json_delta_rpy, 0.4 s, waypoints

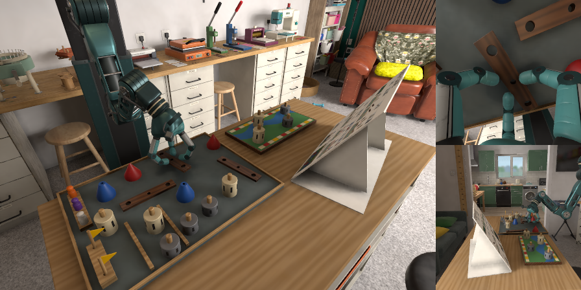R 487 121 35, 12 3 -99, -64 -76 -10, 34, tips 0 -25 136, 24 14 137, -21 12 136. Base. Camera 1065 2 470, -76 35 -56, 43 90 -2

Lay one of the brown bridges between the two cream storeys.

{"arm": {"position": {"x": 10.4, "y": 43.2, "z": 30.3}, "rotation": {"roll": -5.5, "pitch": -16.4, "yaw": 30.6}, "grip": 0.13, "thumb": {"thumb_x": 0.0, "thumb_y": 1.3, "thumb_z": -0.6}, "index": {"index_x": -6.5, "index_y": -3.5, "index_z": -3.7}, "middle": {"middle_x": 4.0, "middle_y": -2.0, "middle_z": -2.0}}}
